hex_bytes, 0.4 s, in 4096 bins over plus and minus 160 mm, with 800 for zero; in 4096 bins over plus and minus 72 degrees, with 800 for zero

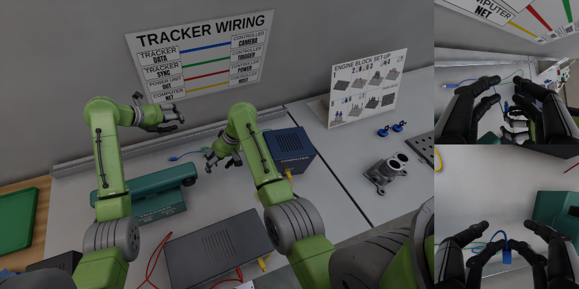R -1 686 391, -30 95 -8, -86 -30 -42, 59, tips 18 -38 147, 18 38 147, -18 8 143, -18 -8 144. L -145 557 495, 57 66 50, 73 -68 8, 20, tips 18 18 147, 18 -18 146, -18 -18 147, -18 18 146. Base. Head -6 55. Camera 1670, 0 82 57, 100 0 0

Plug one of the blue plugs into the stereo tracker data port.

A1974C66F99E888884864800800800800800800800800800800800800800800800800800800D83800800800800800800800800800800800800800800800800800
